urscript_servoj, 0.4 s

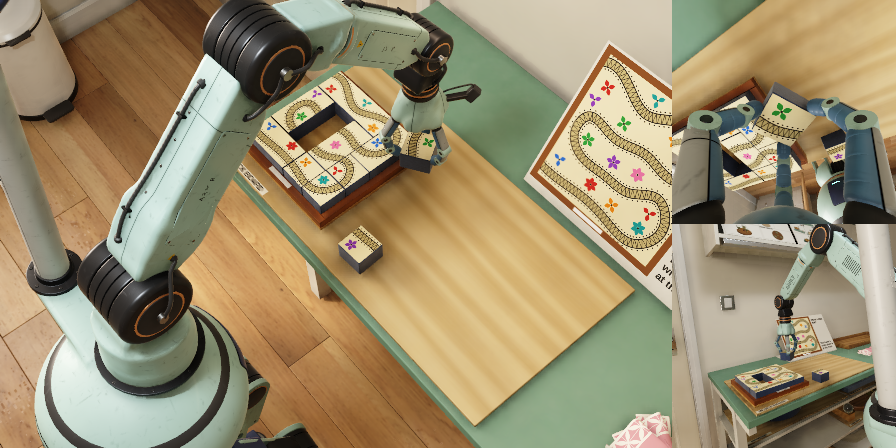R joints -3 31 93 -1 48 152, 517 27 121, 0 0 -100, -85 -52 0, 58, tips 0 -35 146, 33 19 146, -33 19 146. Torso joints 265. Base. Camera -105 -651 1345, 28 45 -85, 78 -62 -7
servoj([-0.0533, 0.5332, 1.6294, -0.0137, 0.8307, 2.6520])
rq_move(151)
set_thumb([0.000, -0.035, 0.146])
set_index([0.033, 0.019, 0.146])
set_middle([-0.033, 0.019, 0.146])
set_torso([0.265])
set_base([0.000, 0.000, 0.0000])

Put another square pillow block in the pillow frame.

servoj([-0.1390, 0.5117, 1.6588, -0.0304, 0.8270, 2.5076])
rq_move(177)
set_thumb([0.000, -0.025, 0.143])
set_index([0.016, 0.011, 0.141])
set_middle([-0.015, 0.011, 0.141])
set_base([0.000, 0.000, 0.0002])
